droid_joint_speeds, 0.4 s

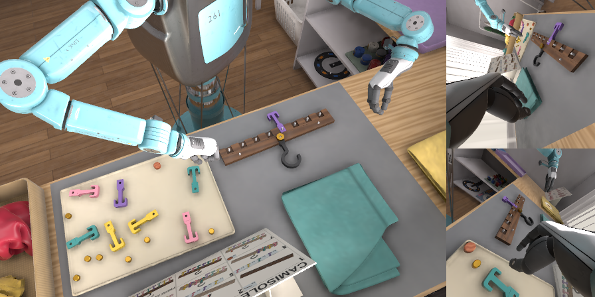R joints 52 93 -84 126 85 -22 -25, 320 -322 80, 0 1 -100, 63 77 1, 11, tips 15 28 124, 16 65 125, 6 44 74. L joints 65 15 -38 50 86 -74 -106, 634 97 147, 44 -25 -86, 34 94 -10, 10, tips 15 -34 124, 21 -59 125, 4 -59 125. Torso joints 320. Base. Camera 651 -587 880, -34 35 -87, 77 63 -5

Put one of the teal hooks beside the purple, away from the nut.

[-0.09, 0.12, -0.08, -0.17, 0.46, 0.17, -0.53, 0.88, 0.000, 0.000, 0.000, 0.000, 0.000, 0.000, 0.000, 0.000, 0.000, 0.00, 0.00, 0.00, 0.00, 0.00, 0.00, 0.00, 0.89, 0.000, 0.000, 0.000, 0.000, 0.000, 0.000, 0.000, 0.000, 0.000, 0.000, 0.000, 0.000, 0.000]
